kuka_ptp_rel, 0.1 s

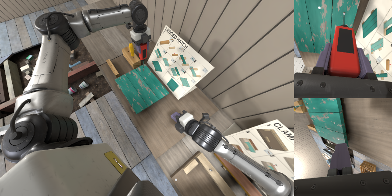R joints 73 39 -93 132 52 -47 -63, 377 -2 206, 19 68 -71, -19 -68 -71, 0. L joints 93 58 -94 87 100 -87 103, 558 383 275, -3 -14 -99, 96 -27 0, 42. Torso joints 342. Base. Head 41 68. Camera 203 37 706, 28 25 -93, 66 -75 0

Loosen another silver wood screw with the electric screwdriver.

R: PTP_REL {A1 0.00, A2 0.06, A3 -0.01, A4 0.05, A5 0.00, A6 0.00, A7 -0.01}
L: PTP_REL {A1 -0.01, A2 0.16, A3 0.02, A4 0.25, A5 0.00, A6 0.01, A7 0.09}
L: GRIP(30.5)
